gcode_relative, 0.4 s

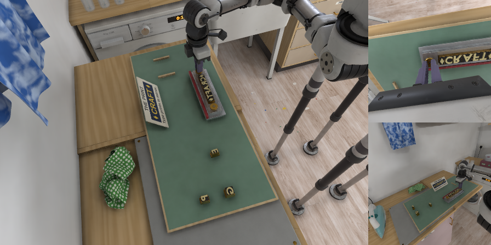R 583 -267 938, 0 0 -100, -9 100 0, 9. Base. Camera 760 387 1624, -7 -53 -84, -96 26 -8

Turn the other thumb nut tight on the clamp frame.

G91 G1 X0.1 Y0.2 Z-3.2 A0.1 B0.0 C-0.4 S9.4
